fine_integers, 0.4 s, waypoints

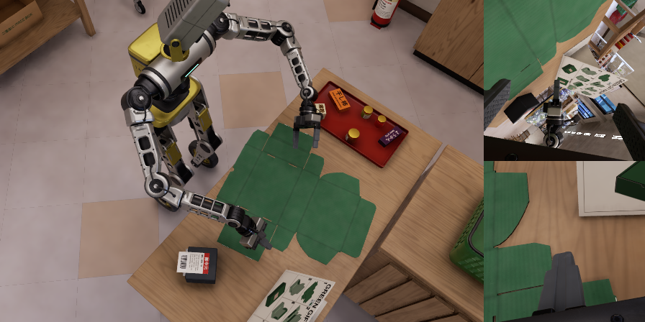R 680 -273 884, 68 13 -72, 18 -98 0, 0. L 572 129 970, 49 -78 -40, 62 -1 78, 110. Base. Camera 787 -715 2448, -23 38 -90, 81 59 5
68020,-27261,88367,-28394,-2629,-11435,0,57159,12928,96956,16848,10405,86,11000,0,0,0

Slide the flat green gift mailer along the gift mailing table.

68020,-27265,88401,-28391,-2630,-11438,2,55707,13732,90860,22817,7160,1447,11000,-14,0,-3
